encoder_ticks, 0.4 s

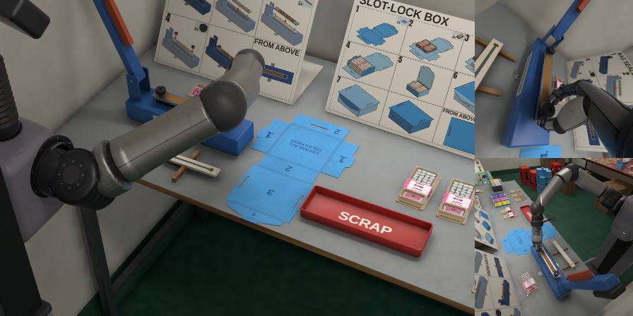R joints 129 45 33 90 -29 -40 -55, 543 -168 96, -1 -1 -100, 50 87 -2, 35, tips 13 15 104, 20 63 105, 6 63 105, -8 34 55. Torso joints 692. Camera -685 -938 1239, 64 38 -67, 49 -87 -3
3519,2559,2426,3067,1720,1588,1421,35,13,15,104,20,63,105,6,63,105,-8,34,55,692

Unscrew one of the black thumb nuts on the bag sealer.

3727,2180,2067,3285,1846,2014,2057,36,13,15,104,20,63,105,6,64,105,-8,34,55,692
